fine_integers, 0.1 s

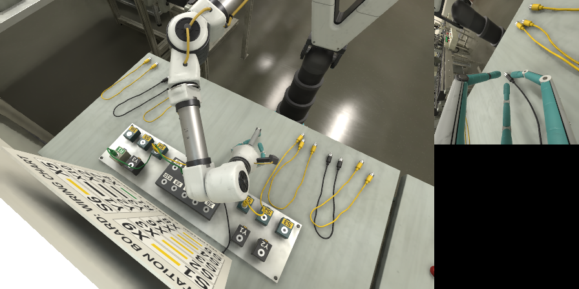R 416 -89 54, -78 1 -62, 62 0 -78, 25, tips 0 -22 199, 15 9 200, -15 9 199. Base. Camera 772 -46 688, -40 -22 -89, -45 89 -2
41593,-8865,5358,-16875,-16813,8053,2546,0,-2168,19920,1536,884,19979,-1549,915,19929,0,0,0

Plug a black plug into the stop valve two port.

40892,-8987,4059,-16843,-16753,8095,2548,0,-2187,19925,1564,946,19912,-1527,851,19887,10,2,1
